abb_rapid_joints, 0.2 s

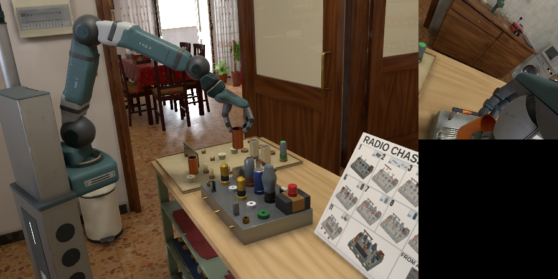R joints 50 11 107 25 1, 421 -407 1046, 0 1 -100, 64 -77 -1, 24, tips 15 24 124, 22 60 124, 3 67 125. Torso joints 582. Base. Camera -462 -1239 1422, 64 70 -32, 72 -69 -8
MoveAbsJ [50.1,11.0,107.5,24.9,0.6], vmax, fine, tool0;
g_MoveTo 24.5;
Set_thumb [15.0,24.1,123.6];
Set_index [21.8,60.2,124.4];
Set_middle [3.5,66.9,125.0];
Set_torso [581.6];
Set_base [0.0,0.0,0.0];

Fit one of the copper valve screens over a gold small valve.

MoveAbsJ [55.1,11.4,106.8,24.7,-0.1], vmax, fine, tool0;
g_MoveTo 9.5;
Set_thumb [17.4,45.8,117.2];
Set_index [20.7,47.5,119.4];
Set_middle [4.2,58.6,122.0];
